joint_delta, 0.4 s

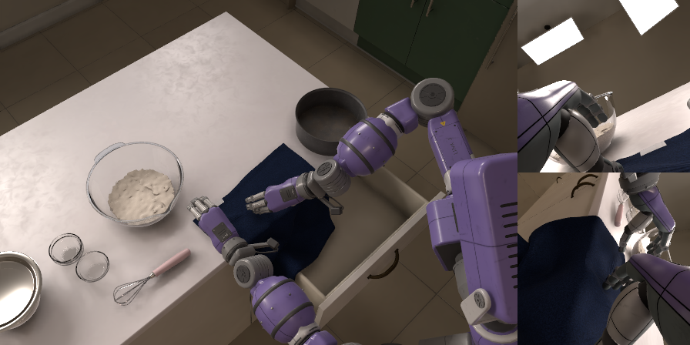R joints 1 106 10 124 -144 41 -144, 508 -377 916, 28 -45 -85, 88 47 4, 96, tips 16 -9 122, 21 96 126, 4 107 125, -12 107 122. L joints 97 -18 -68 37 -164 4 -135, 671 -311 953, 44 -61 -67, -52 43 -74, 60, tips 15 -9 125, 21 -84 125, 4 -85 125, -12 -85 121. Torso joints 375. Camera 510 310 2047, 3 -57 -82, -100 -5 0

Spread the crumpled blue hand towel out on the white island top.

R444525530439484475520497t502501500i501495501m500499500r500499500 L550630451743626650543501t500500500i500499500m500500500r500500500
